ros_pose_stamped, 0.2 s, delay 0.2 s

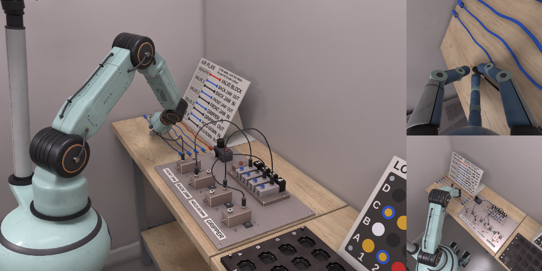R 458 377 21, -1 77 -63, -1 -63 -77, 14, tips 0 -18 146, 18 6 150, -5 6 148. Camera -279 -1015 755, 53 73 -44, 81 -59 -2
pose: {position: {x: 0.4580, y: 0.3770, z: 0.0211}, orientation: {x: -0.904, y: 0.003, z: 0.009, w: 0.427}}
gripper: {position: 0.0141}
thumb: {thumb_x: 0.0000, thumb_y: -0.0179, thumb_z: 0.1463}
index: {index_x: 0.0177, index_y: 0.0063, index_z: 0.1501}
middle: {middle_x: -0.0055, middle_y: 0.0064, middle_z: 0.1475}

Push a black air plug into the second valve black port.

pose: {position: {x: 0.4576, y: 0.3722, z: 0.0350}, orientation: {x: -0.904, y: 0.002, z: 0.009, w: 0.427}}
gripper: {position: 0.0000}
thumb: {thumb_x: 0.0000, thumb_y: -0.0178, thumb_z: 0.1463}
index: {index_x: 0.0079, index_y: 0.0047, index_z: 0.1465}
middle: {middle_x: 0.0050, middle_y: 0.0060, middle_z: 0.1425}
